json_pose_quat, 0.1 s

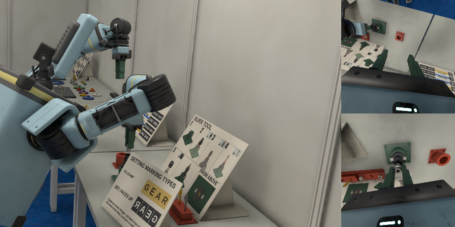R 420 -134 161, 0 0 -100, 18 98 0, 20. L 499 88 392, -5 -16 -99, 31 94 -16, 55. Camera -438 -1363 634, 63 74 -22, 77 -63 9
{"right": {"position": [0.420, -0.134, 0.161], "rotation": [0.001, 0.088, 0.996, 0.000], "gripper": 0.020}, "left": {"position": [0.499, 0.088, 0.392], "rotation": [0.011, -0.158, -0.984, 0.082], "gripper": 0.055}}

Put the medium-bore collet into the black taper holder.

{"right": {"position": [0.419, -0.134, 0.157], "rotation": [0.001, 0.088, 0.996, 0.001], "gripper": 0.000}, "left": {"position": [0.500, 0.088, 0.391]}}
